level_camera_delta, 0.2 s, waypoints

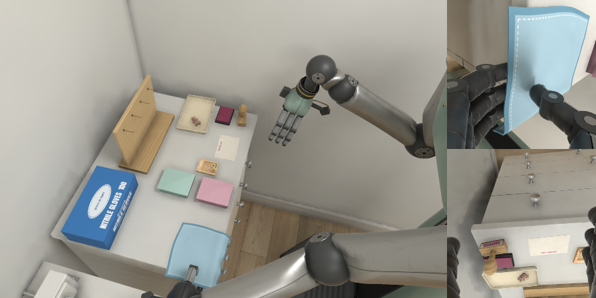R 217 788 683, -24 97 7, -26 0 -97, 126, tips 0 -75 145, 23 74 147, 0 74 147, -23 74 147. L -47 907 231, 17 70 69, 17 -71 68, 15, tips 0 18 145, 23 -16 147, 0 -16 147, -23 -16 147. Camera 1714, 3 81 59, 100 -4 0

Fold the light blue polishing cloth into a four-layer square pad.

R500500500 L499498498500500500490t500495500i500505500m500506500r500506500
